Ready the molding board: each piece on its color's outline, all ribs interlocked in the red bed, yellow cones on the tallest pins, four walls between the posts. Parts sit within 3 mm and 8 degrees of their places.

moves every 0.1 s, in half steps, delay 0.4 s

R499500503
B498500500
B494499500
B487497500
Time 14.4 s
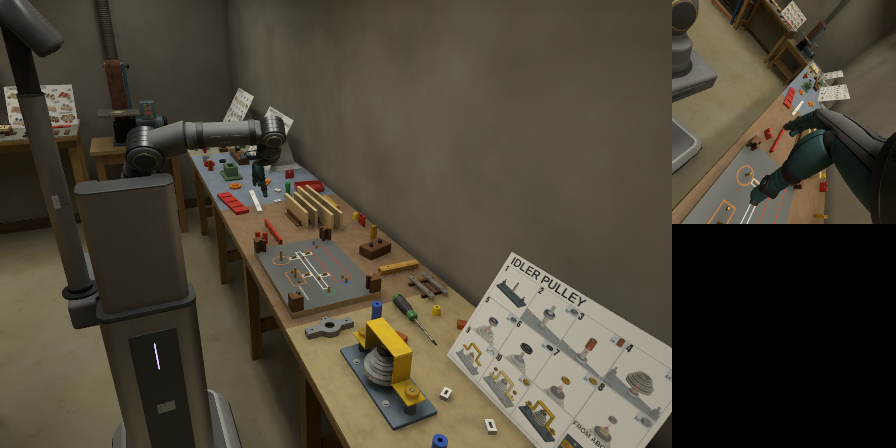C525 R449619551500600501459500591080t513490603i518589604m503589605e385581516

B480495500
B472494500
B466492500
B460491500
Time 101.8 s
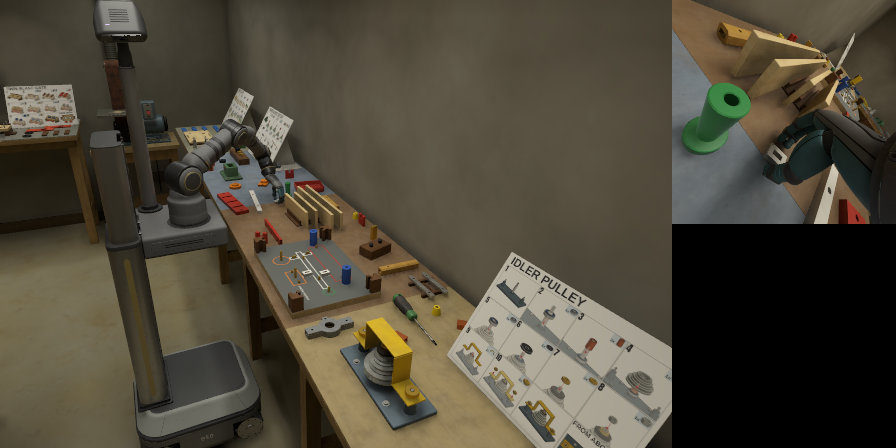C525 R439691710499600500560500420035t513516604i517563605m504563605e406607663

Rt500504500i500496500m500495500
Rt500504500i500496500m500495500
Rt500504500i500496500m500495500
Rt500504500i500496500m500495500
Rt500504500i500496500m500495500
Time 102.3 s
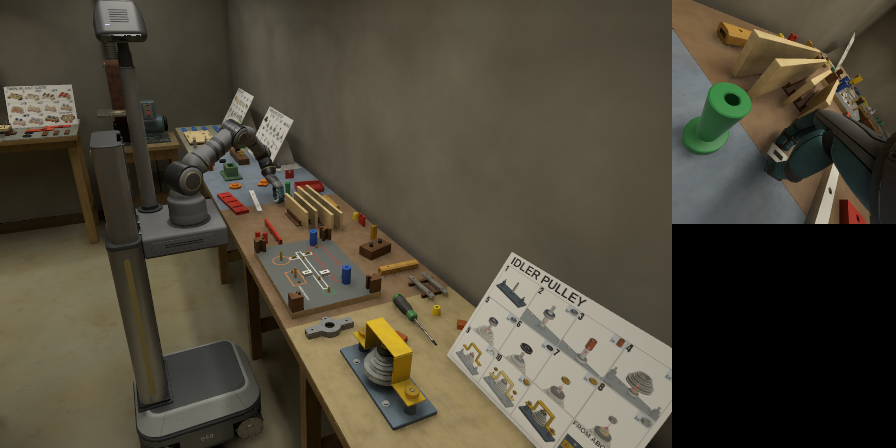C525 R439692711499600500560500420026t513520604i517559605m504558605e406607663

Rt499500500i500496500m500497500
Rt500501500i501500500m500499500
Rt500506498i500498499m500499499
Rt501509498i500498499m500498499
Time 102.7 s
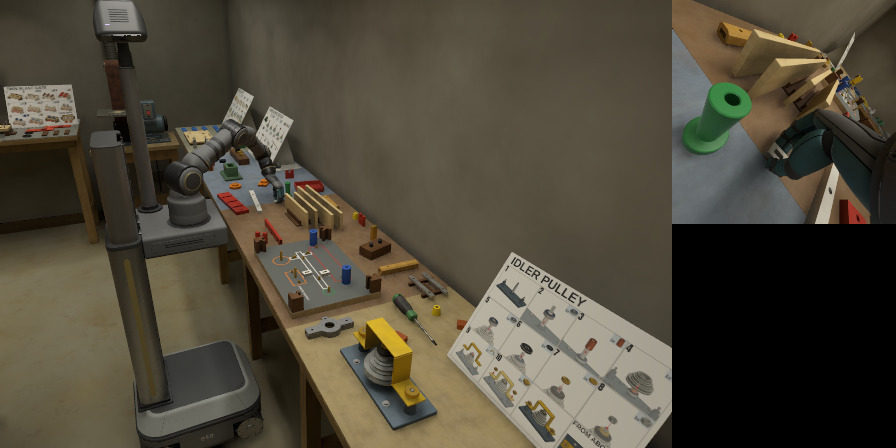C525 R439692711499600500560500420018t513524605i517555605m504553605e406607663

Ri500497499
Ri500496499m500497499
hold
Rm500496499
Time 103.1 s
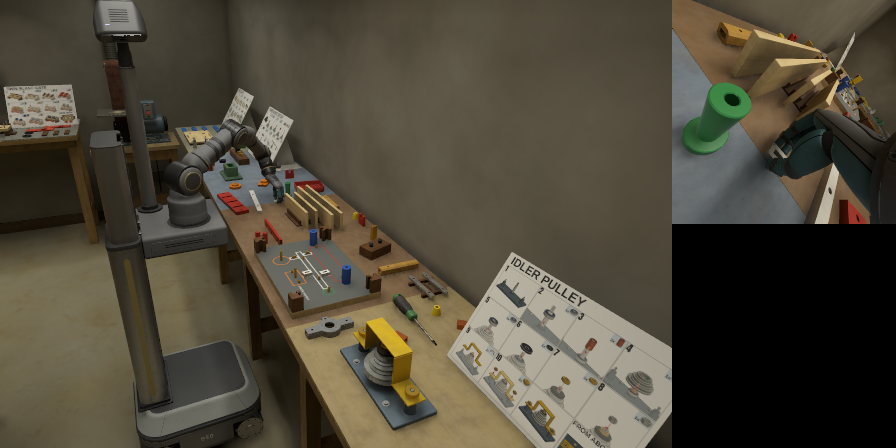C525 R439692711499600500560500420016t513524605i518553605m504551606e406607663

R501496497
R501486497
R501470497
R499446496
R498424494
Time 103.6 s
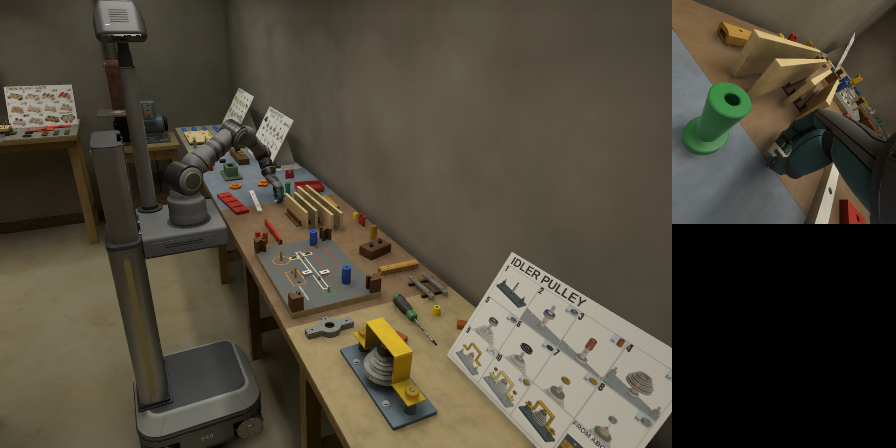C525 R439692711499600500560500420014t513525605i518553605m503551606e406607663

R499400491e492452471
R500384486
R506380467
R514388442498502501500
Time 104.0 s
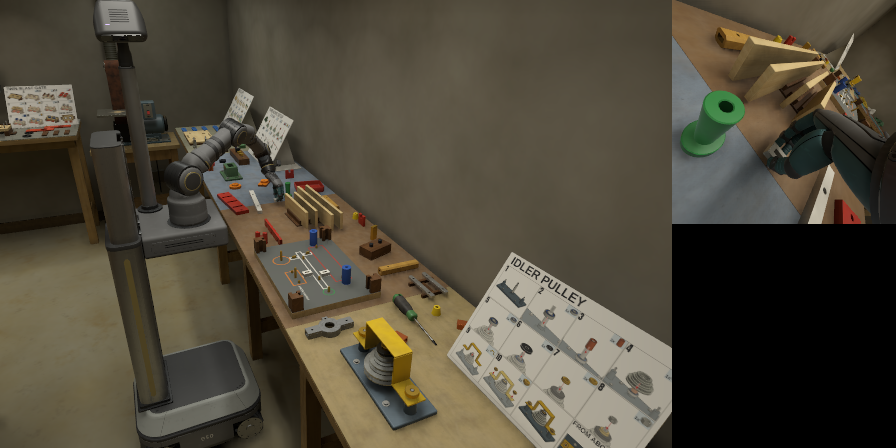C525 R439689710499600500560500420014t513525605i518553605m503551606e406605662

R526416414
R535446391498504501500
R542472374
R543488369498504501500
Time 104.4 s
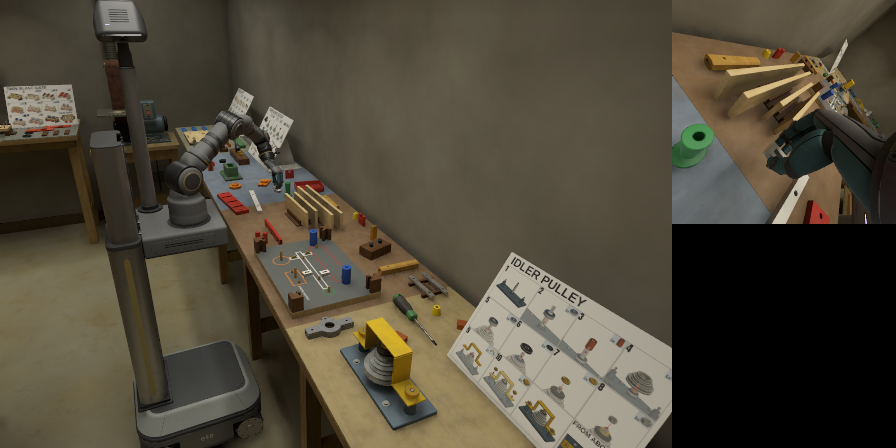C525 R438672709499600500560500420014t513525605i518553605m503551606e404596657

R544494366
R542498367498504501500
R542498367
R542500367500504500500
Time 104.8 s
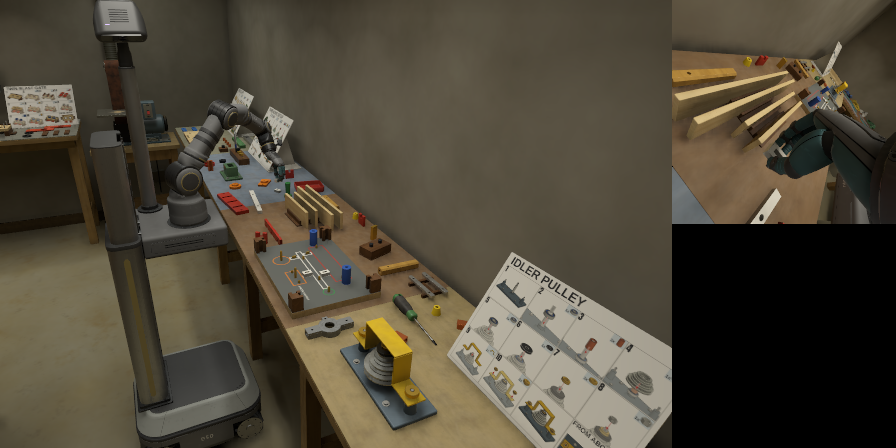C525 R443661694499600500559500419014t513525605i518553605m503551606e402585645

R542500367
R543500364499504498500
R541500365
R541500365498504501500
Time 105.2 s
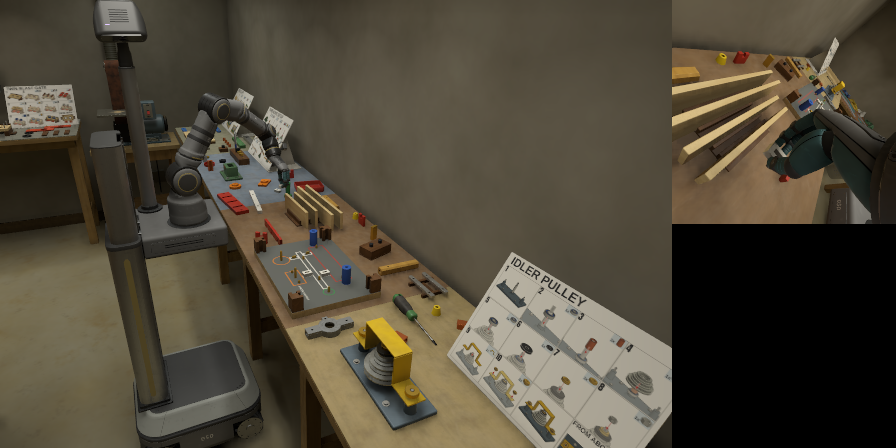C525 R450661674499600499558500418014t513525605i518553605m503551606e397577634

R543500364
R544500366498504501500
R544500366
R542498367
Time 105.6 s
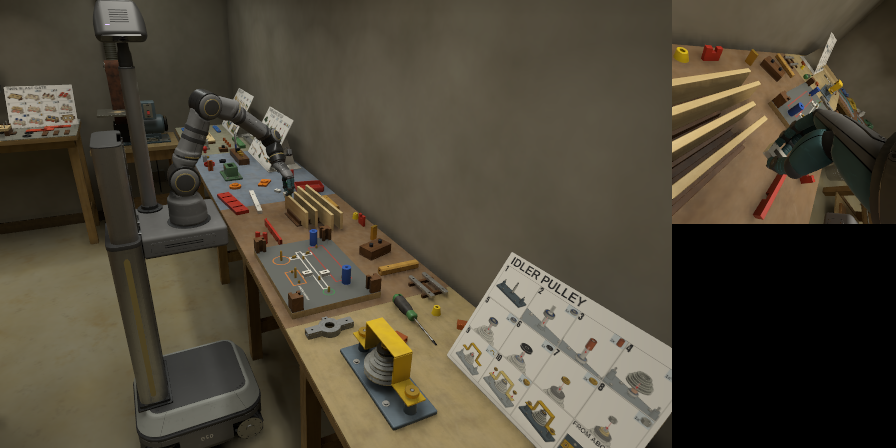C525 R456661656499600500556500417014t513525605i518553605m503551606e392573626

R542500367499502498500
R544500366499504498500
R544500366
R543502369e523506470
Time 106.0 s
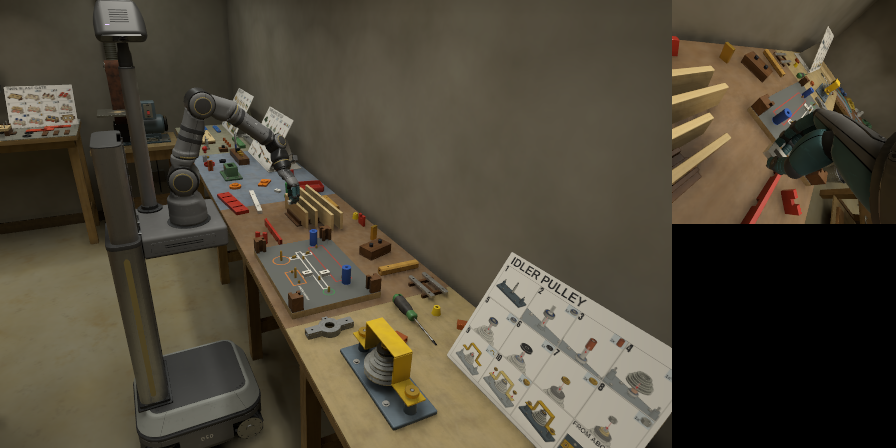C525 R462661635499600499555500416014t513525605i518553605m503551606e390572621

R540512378498502501500
R535524389498502501500
R530538409
R524548428499502498500
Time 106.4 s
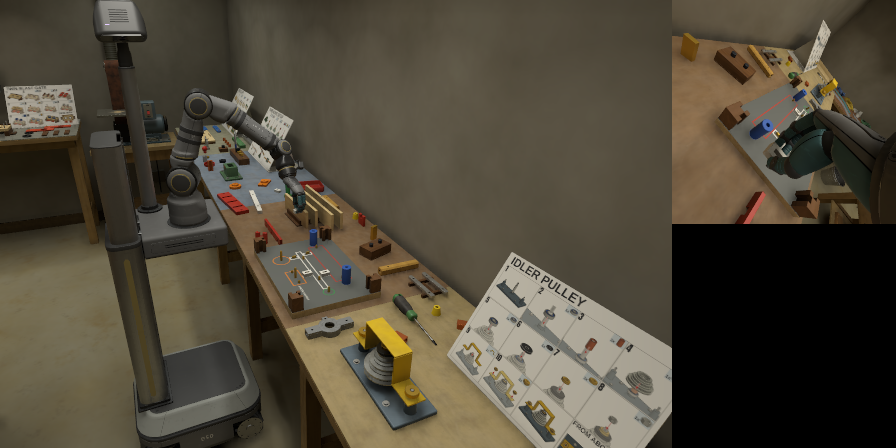C525 R470661612499600499554500416014t513525605i518553605m503551606e390572618

R519558446
R516566460
R513570469
R511570478
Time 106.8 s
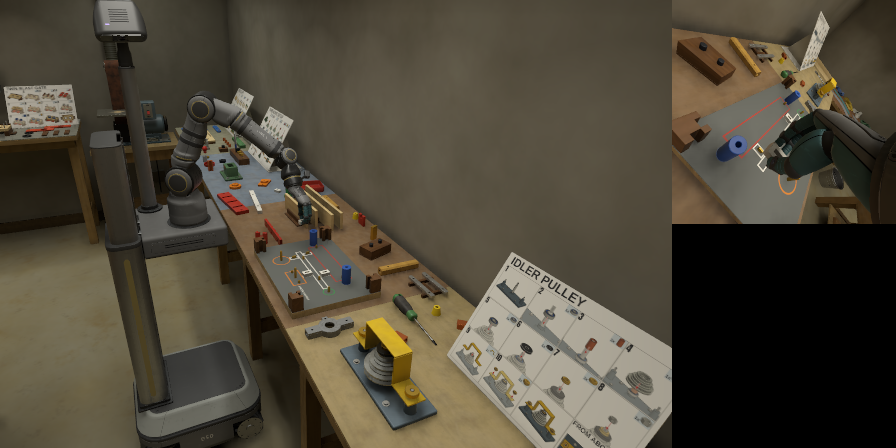C525 R476664594498600498553500415014t513525605i518553605m503551606e396573613

R508560483
R507548488
R503530493
Rt499507498m500496498
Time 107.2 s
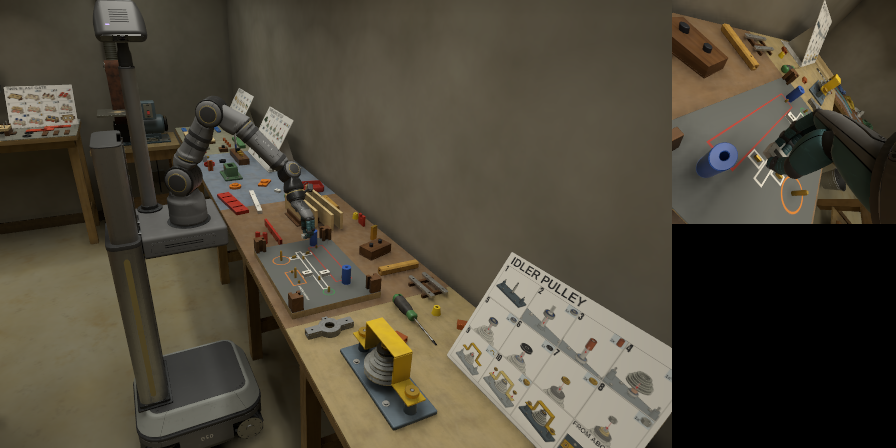C525 R478673586499600498552499415014t513525605i518553605m503551606e403577611

hold
hold
hold
hold
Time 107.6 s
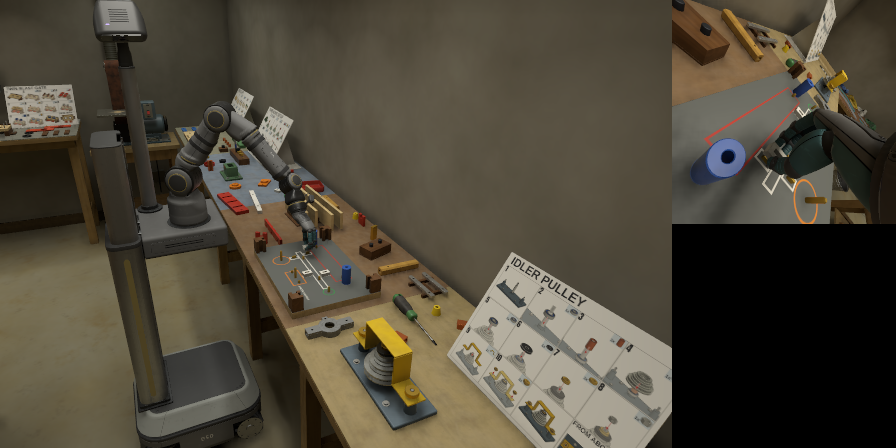C525 R479682584499600498552499415014t513525605i518553605m503551606e409581611

hold
hold
hold
R501504502500502500500
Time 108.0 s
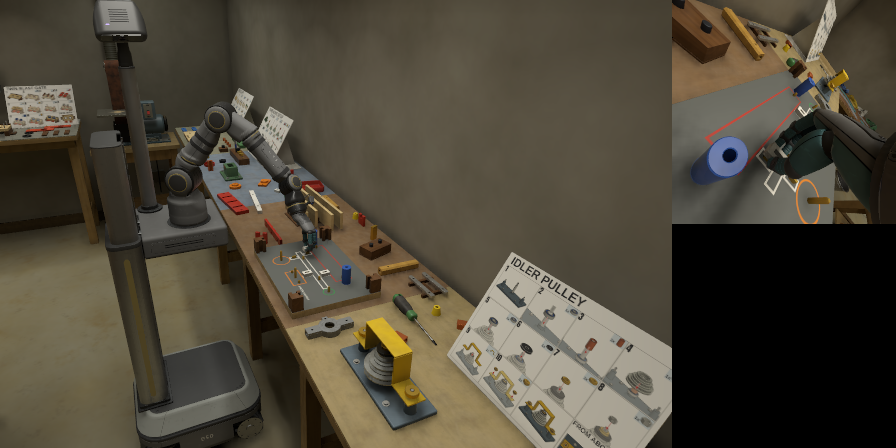C525 R479683584499600498552499415014t513525605i518552605m503551605e409581611

R499508503498504501500
R499512503
R500514500
R500514500
R500514500
hold
R500506500
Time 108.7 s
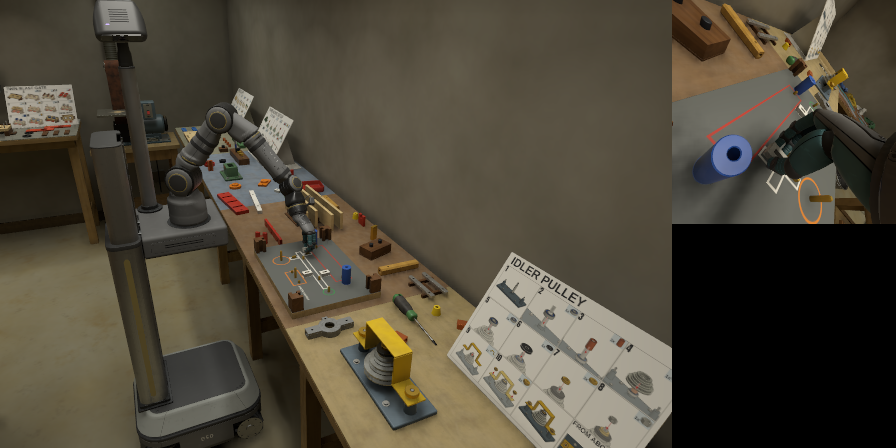C525 R479684584498600497551499414014t513525605i518552605m503551605e410581611

hold
hold
hold
Rt500504499i500498499m500498499
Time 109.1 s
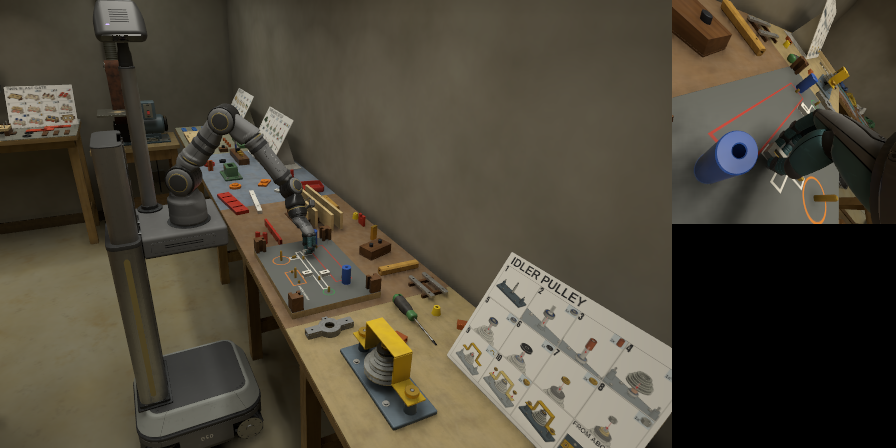C525 R479686584498600497551498414014t513525605i518552605m503551605e411582612

Rt500501500i500499500m500499500
Rt500499500i500501500m500501500
Rt500498500i500502500m500502500
Rt500498500i500503500m500503500
Rt500497500i500503500m500503500
Rt500492500i500509500m500510500
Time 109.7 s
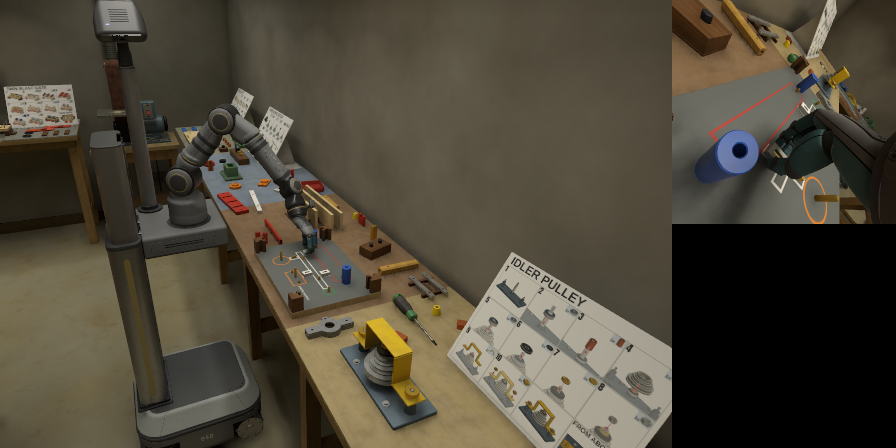C525 R479686584498600497551498414015t513525605i518553605m503551605e411582612

Rt500493500i500507500
Rt500495500
hold
hold
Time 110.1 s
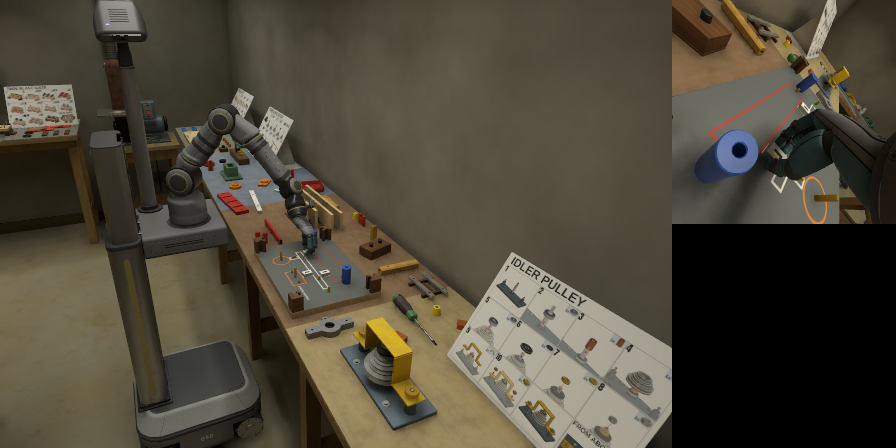C525 R479686584498600497551498414020t513522605i518555605m503554606e411582612

hold
R501496502
R501488502
R501474502
R500462500
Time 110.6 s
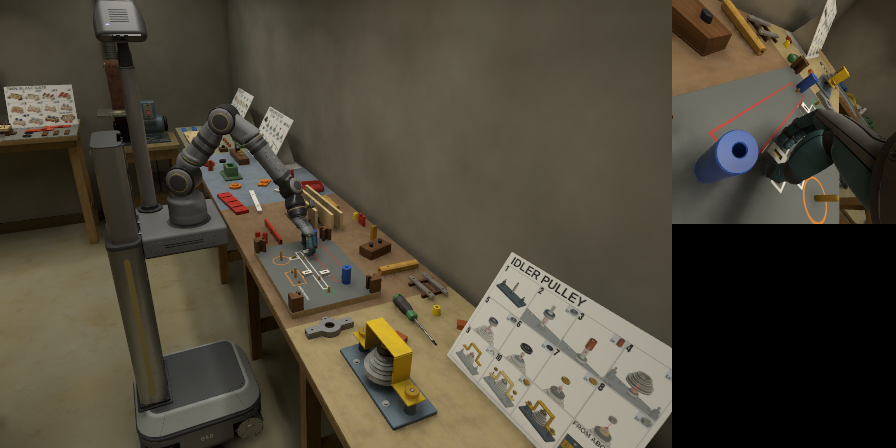C525 R479686584498600497551498414034t512516605i518562605m503563606e411582612

R500454500
R500452500
R500460500
hold
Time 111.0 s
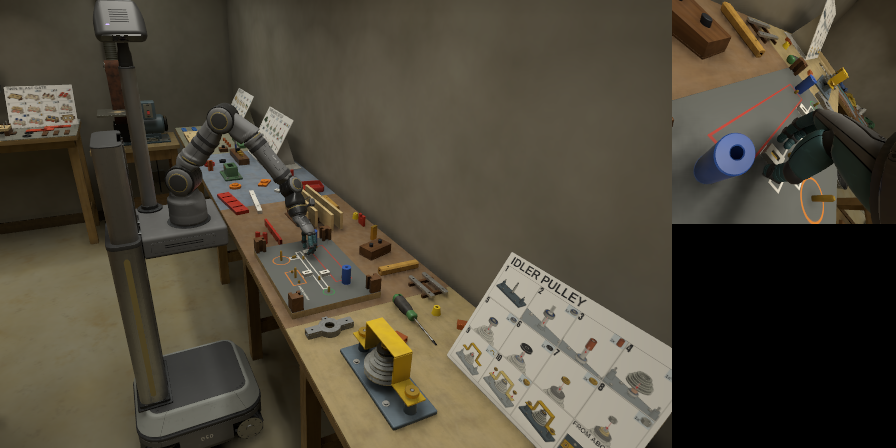C525 R479685584498600497551498414034t512516605i518562605m503563606e411582612

hold
hold
hold
R499480506500494500500
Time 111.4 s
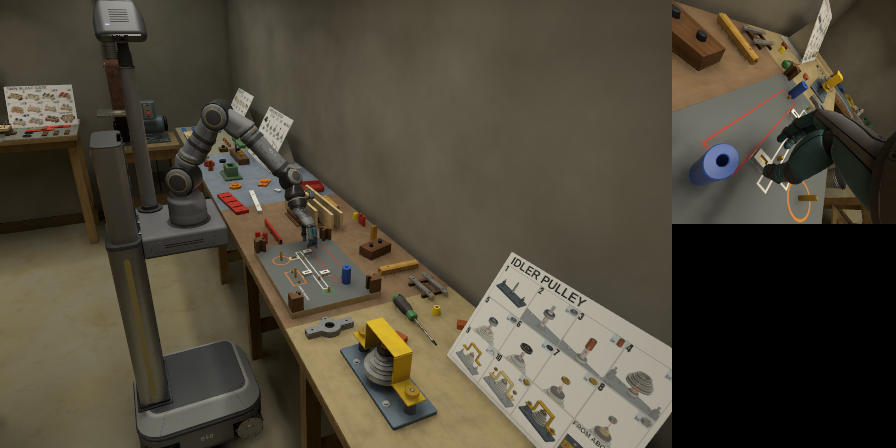C525 R479677584499600497551498414034t512516605i518562605m503563606e406579611

R496462512500486500500
R491440526500476500500
R485428539500468500500
R480426560500462500500
R475434580500456500500
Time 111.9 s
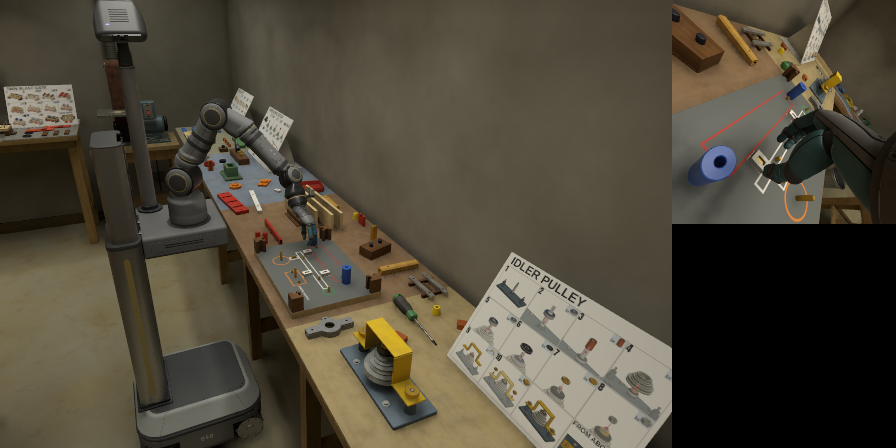C525 R479676584498600497551498414034t512516605i518562605m503563606e405578611

R468452602501454502500
R465470619501452502500
R463486630501454502500
R463494634501454502500
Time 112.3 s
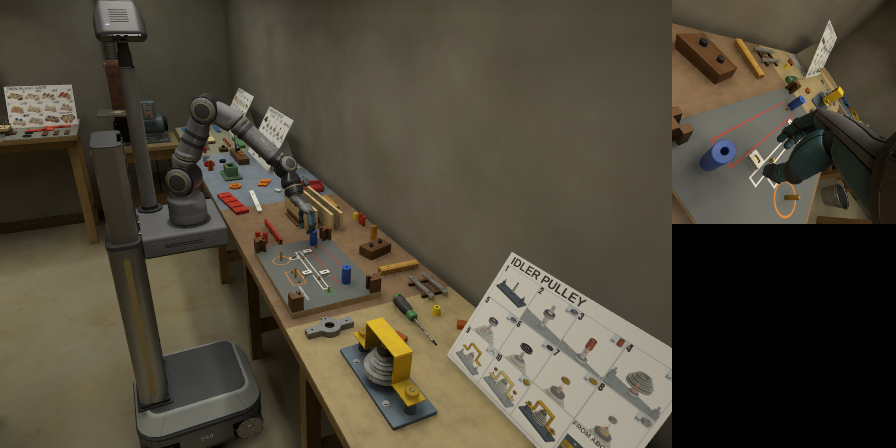C525 R478667588499600497561498421034t512516605i518562605m503563606e396574612

R462496635501454502500
R462498635503454501500
R462498635503454501500
R463498634501454502500
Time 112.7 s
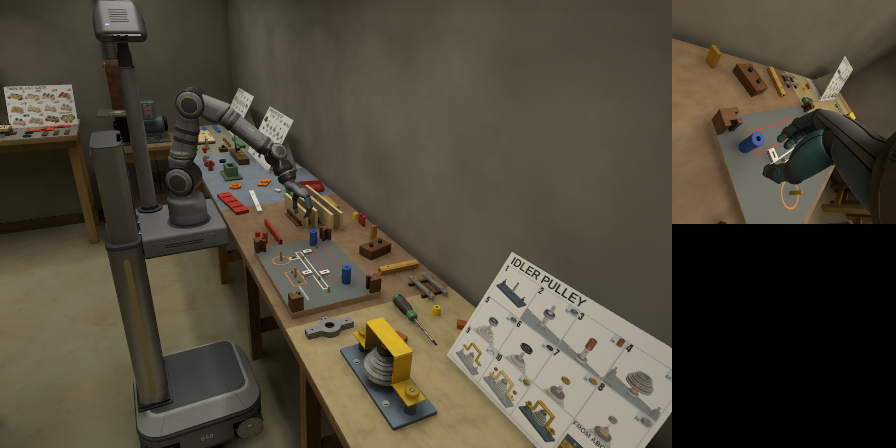C525 R472660606500600497580498441034t512516605i518562605m503563606e385570615

R465498633501454502500
R465500633501454502500
R463500634503454501500
R463500634503454501500
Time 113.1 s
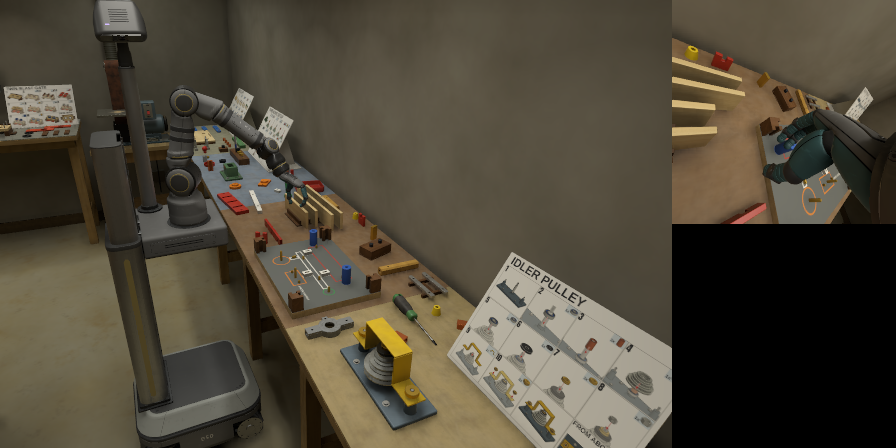C525 R467659624500600497591499459034t512516605i518562605m503563606e379569617

R463500634501454502500
R463500634501454502500
R463500634501454502500
R463498634503454501500
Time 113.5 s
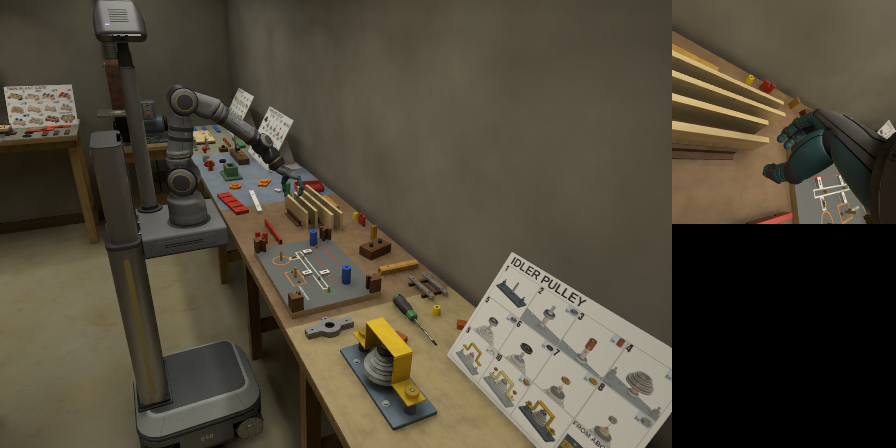C525 R460659648501600498599499486034t512516605i518562605m503563606e377569618

R463498634503454501500
R463498634501454502500
R463498634501454502500e551516525
R463498634501454502500
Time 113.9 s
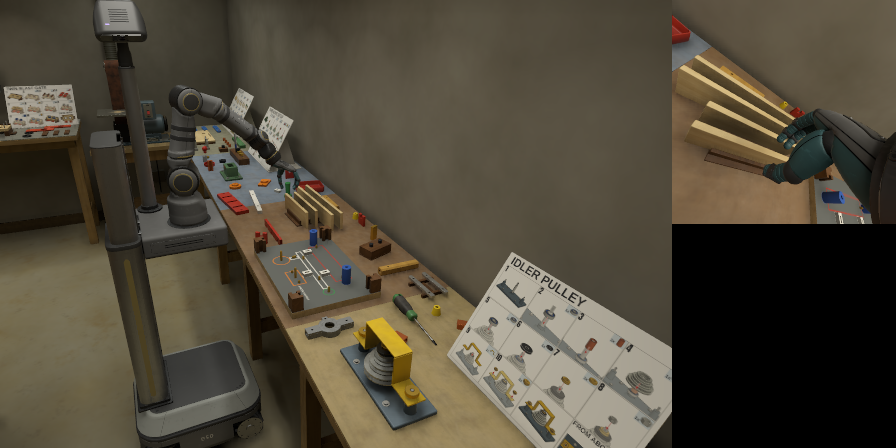C525 R455659669501600498599500511034t512516605i518562605m503563606e380570621

R463496634503454501500
R466496635503454501500
R465496633503454501500
R465498633503454501500
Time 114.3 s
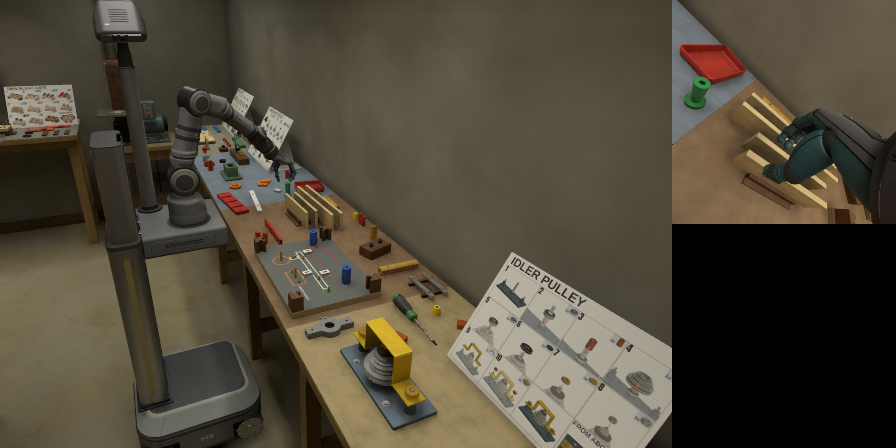C525 R449659690500600498594500535034t512516605i518562605m503563606e386571625

R464500631503454501500
R464502629503454501500
R468514616502456499500
R472526601502458499500
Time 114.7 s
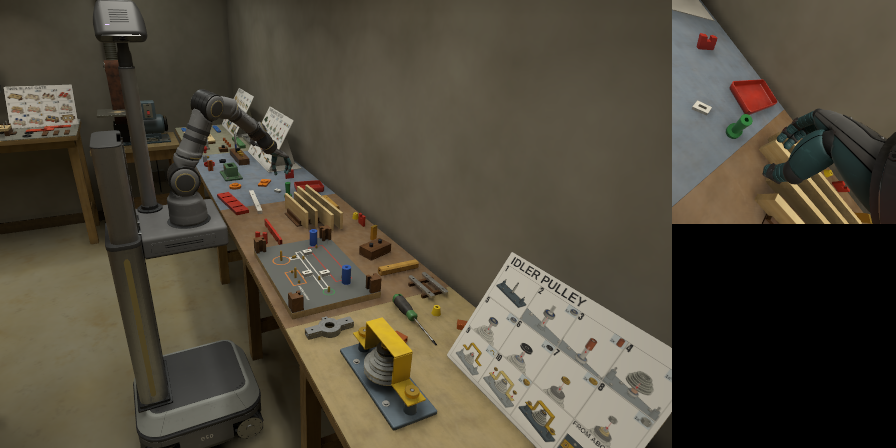C525 R443658711500600499582500557034t512516605i518562605m503563606e395575631

R480548577502470499500
R486564558e528552548
R493580539
R497586524
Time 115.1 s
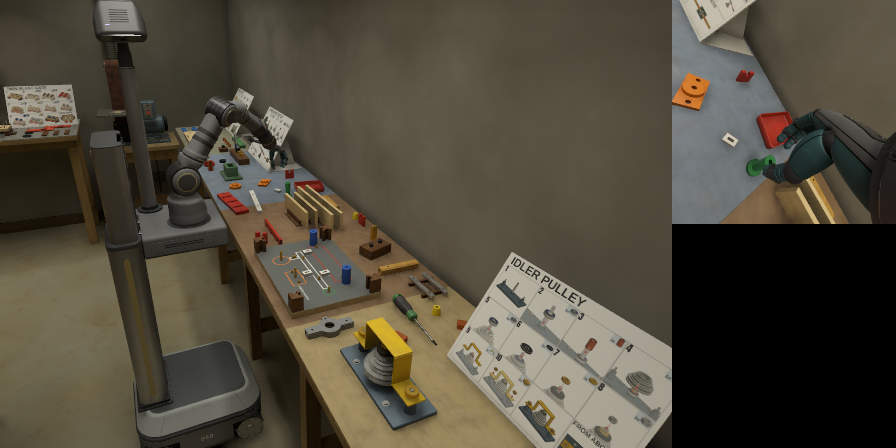C525 R437659731500600499566500575034t512516605i518562605m503563606e403583640

R499588513
R502584506
R502570503
R503552501
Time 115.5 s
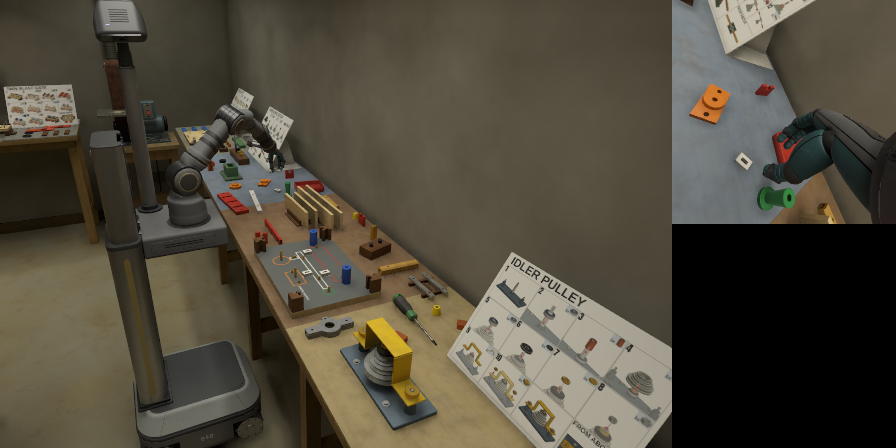C525 R435667742501600499556500583034t512516605i518562605m503563606e408591648

R503530501
hold
R502504499
hold
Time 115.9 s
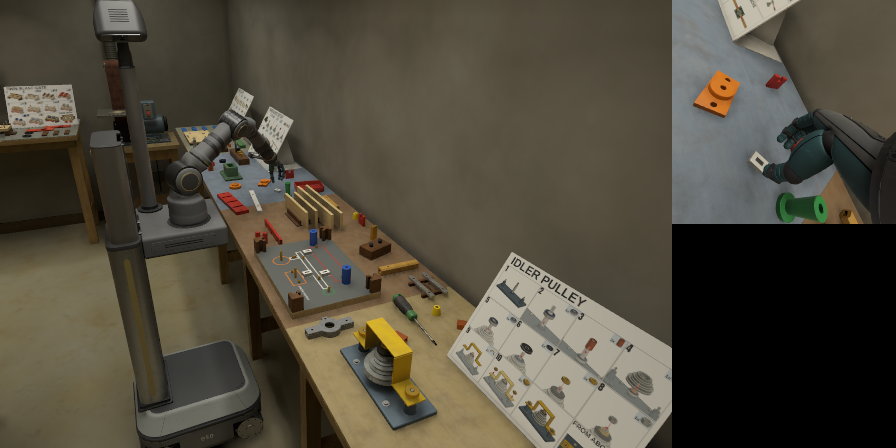C525 R434679744501600500555500583034t512516605i518562605m503563606e409597653

hold
hold
hold
hold
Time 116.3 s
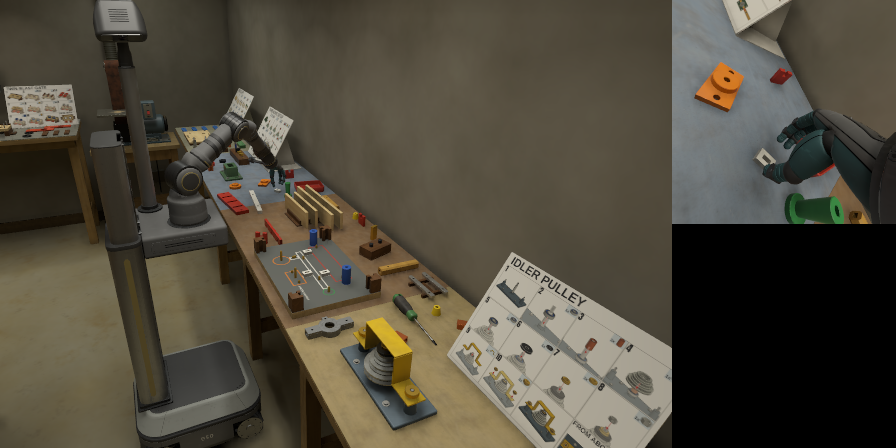C525 R435685744501600500555500583034t512516605i518562605m503563606e409599655

R502496496
hold
hold
R502498499
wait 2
R500510500
R500522500
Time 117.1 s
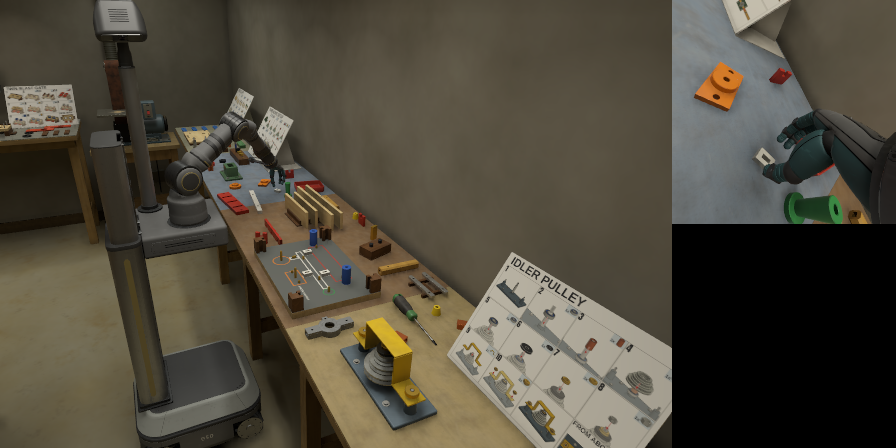C525 R435684744501600500555500583034t512516605i518562605m503563606e409598655

R500530500
R500532500
R500530500
R502526499
R502518499
hold
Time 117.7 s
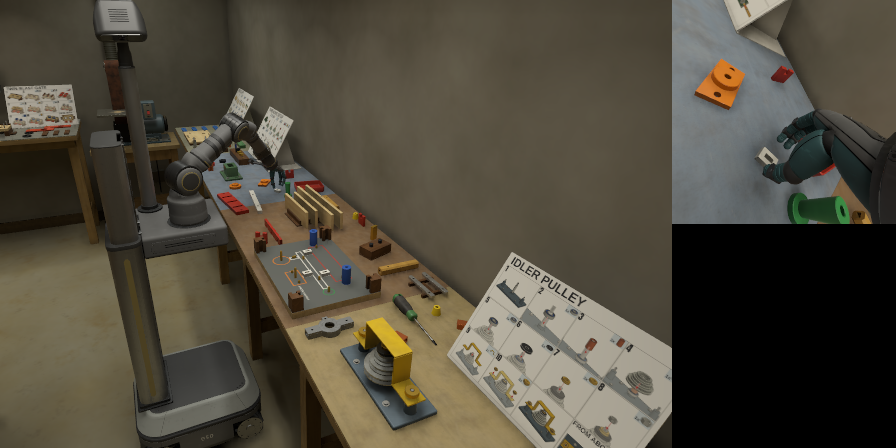C525 R435687744501600500556500583034t512516605i518562605m503563606e409599656

hold
Rt500504500i500498500m501497500
Rt500507500i500496500m501494500
Ri500496500
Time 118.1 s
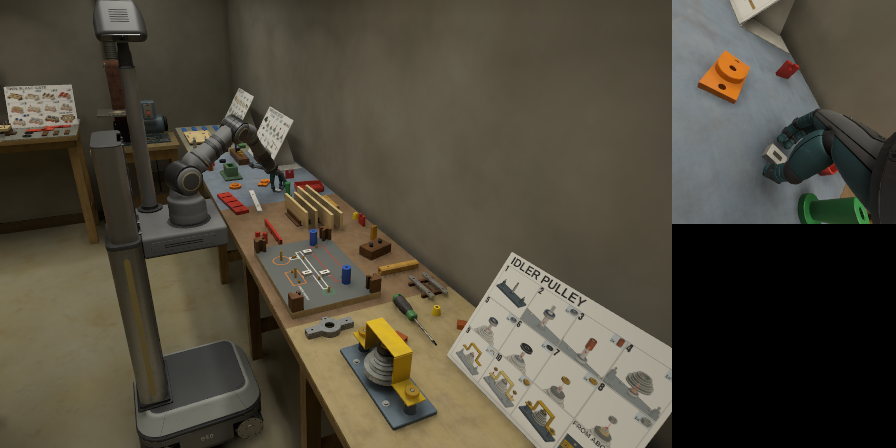C525 R435691744501600500556500583034t512516605i518562605m503563606e409601657

Rt500506500i500496501m500494500
Rt500505500i500496501m500494500
Rt500505500i500495500m500494500
Rt500505500i500493500m500494500
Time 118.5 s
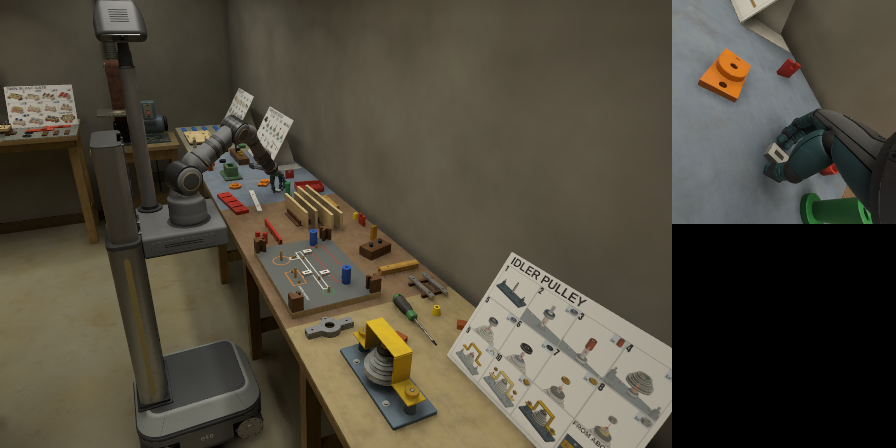C525 R435692744501600500555500583030t513518605i518561605m504561606e409602658

Rt500503500i500492500
Rt500502499i500498499m500498499
Rt500507498i500497498m500498498
Rt501510497i499497498m500498498
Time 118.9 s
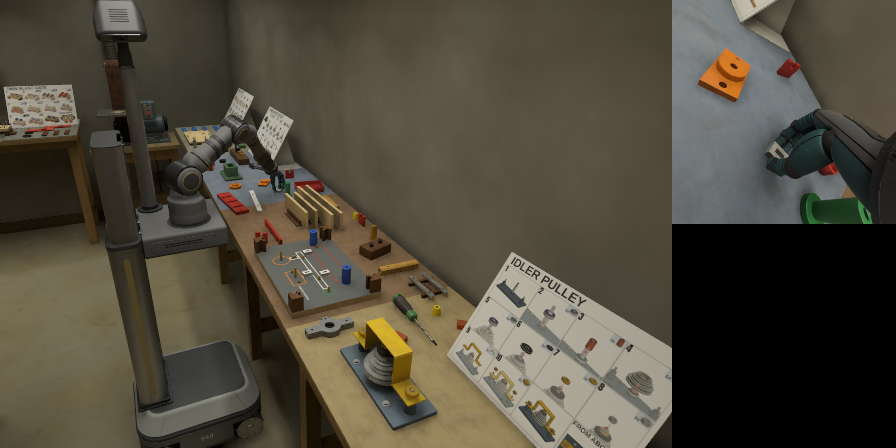C525 R435692744501600500555500583019t513524605i518557606m504554606e409602658

hold
Ri500496499m500497499
Ri500495499
hold
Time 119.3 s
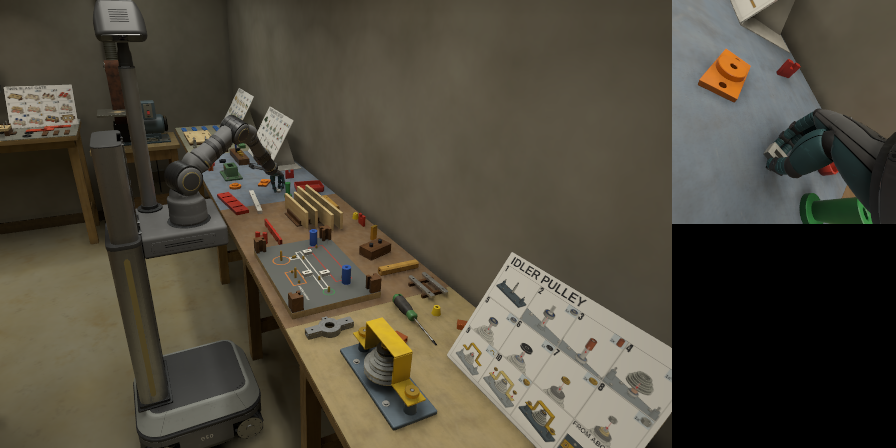C525 R435692744501600500555500583015t513524605i518552606m504551606e409602658

R501496497
R499486498
R499470498
R499448498
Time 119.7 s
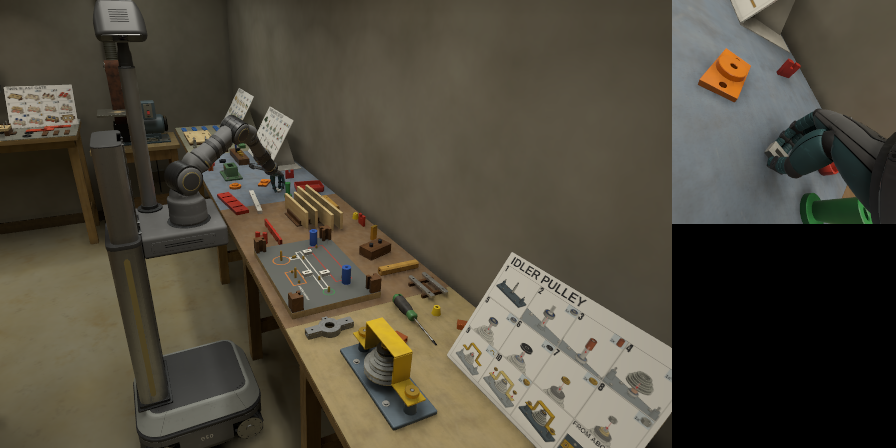C525 R435692744501600500555500583014t513526605i518553606m504552605e409602658

R501428497
R501404494
R503388491e503460454
R503380476
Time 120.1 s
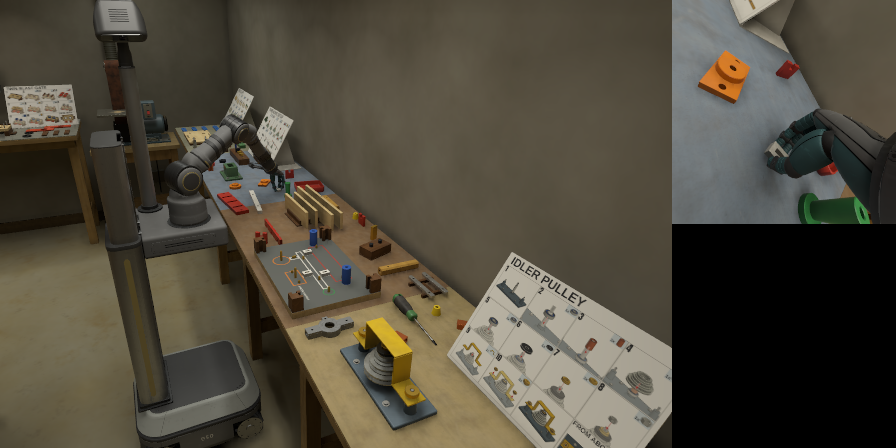C525 R435691744501600500556500583014t513526605i518553606m504552605e409601657

R506384459500504500500
R510404437500516500500
R515430419498530501500
R520460399499542503500
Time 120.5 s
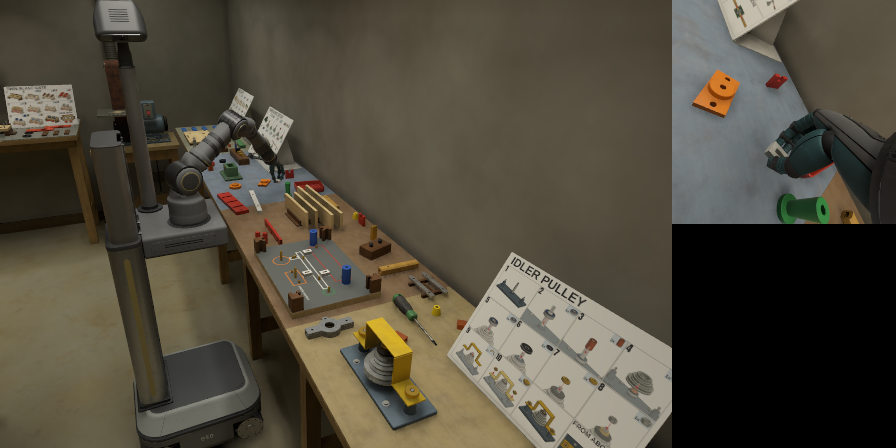C525 R435678744501600500556499583014t513526605i518553606m504552605e408595652

R526480383498546501500
R530494373500548500500
R531500368498548501500
R529502366498548501500
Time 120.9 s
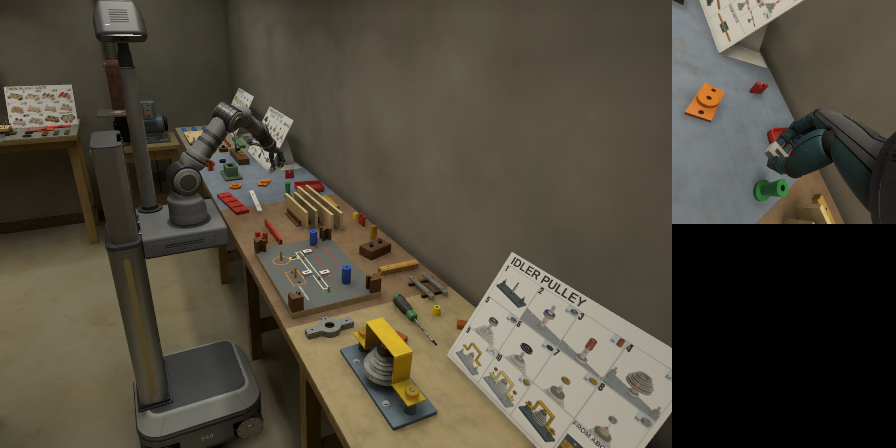C525 R436663738501600500559499581014t513526605i518553606m504552605e406586643

R529502366498548501500
R529502366498548501500
R528502367500548500500
R528502367500548500500
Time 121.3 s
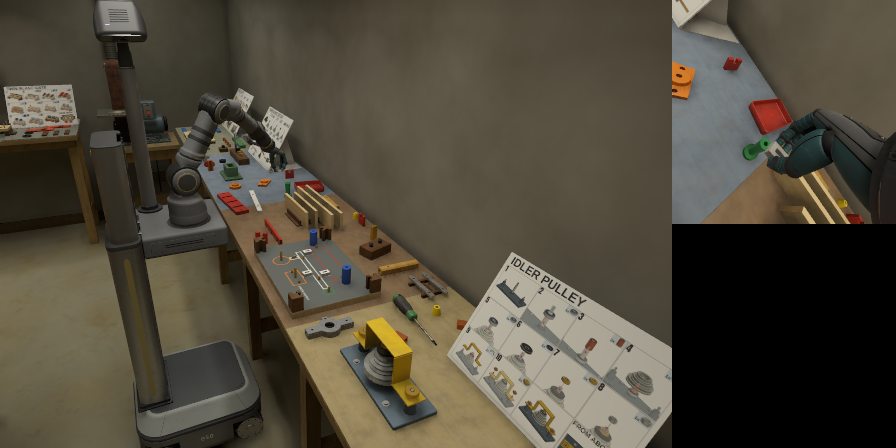C525 R440659718501600500578499562014t513526605i518553606m504552605e397577634

R528502367498548501500
R528502367498548501500
R527500365498548501500
R527500365498548501500
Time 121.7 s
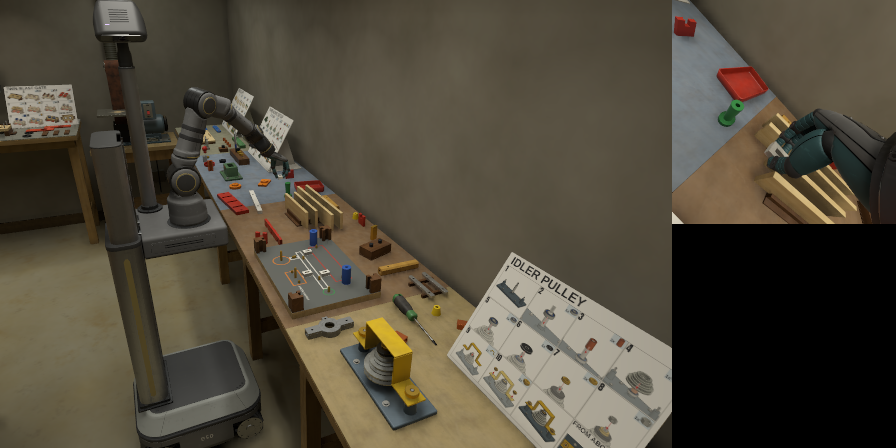C525 R444660698500600500591500541014t513526605i518553606m504552605e388572627

R526500368498548501500
R529502369498548501500
R529502369498548501500
R529502369499546498500
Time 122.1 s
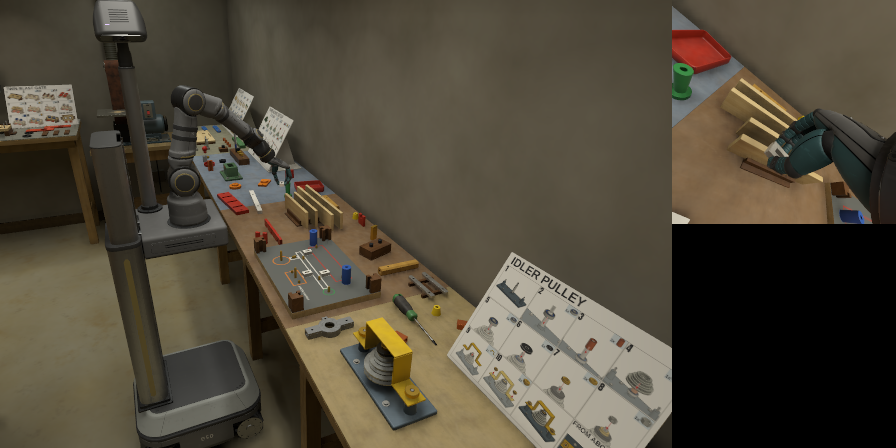C525 R448660677500600500599500516014t513526605i518553606m504552605e380570622

R529500369499546498500
R529500369499546498500
R529500369498548501500
R529502369498548501500
